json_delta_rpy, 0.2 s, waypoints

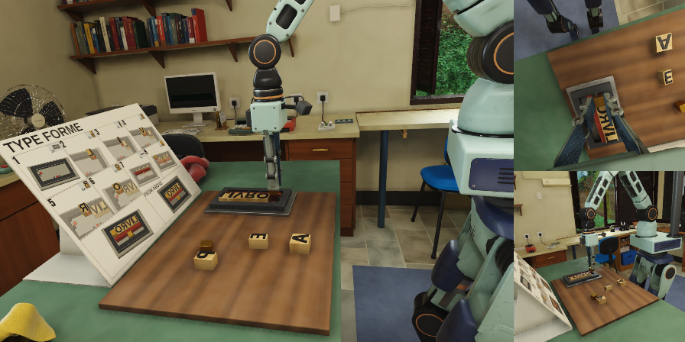R 465 114 965, 0 0 -100, -15 99 0, 21. Base. Camera 188 792 1241, 40 -85 -33, -91 -40 -9

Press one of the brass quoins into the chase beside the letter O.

{"arm": {"position": {"x": 2.0, "y": -1.0, "z": -16.5}, "rotation": {"roll": -0.2, "pitch": -0.2, "yaw": -0.6}, "grip": 0.09}, "base": {"forward": -0.2, "left": 0.4, "turn_left": 0.0}}
